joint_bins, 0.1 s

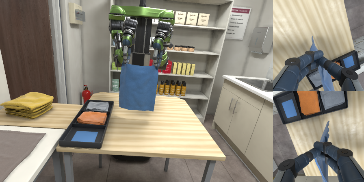R joints -16 41 105 -18 -98 -166, 673 -97 366, 18 -2 -98, -97 14 -18, 0, tips 0 -4 142, 12 -1 144, -12 2 146. L joints -11 43 101 10 -95 167, 691 86 362, 17 -1 -98, 87 -46 16, 0, tips 0 4 144, 12 1 145, -12 -4 146. Torso joints 646. Base. Camera 1642 -55 534, -94 4 -34, 1 100 8

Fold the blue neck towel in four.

128 128 128 128 128 128 0 128 128 128 128 128 128 128 128 128 128 128 128 128 128 128 0 128 128 128 128 128 128 128 128 128 128 128 128 128
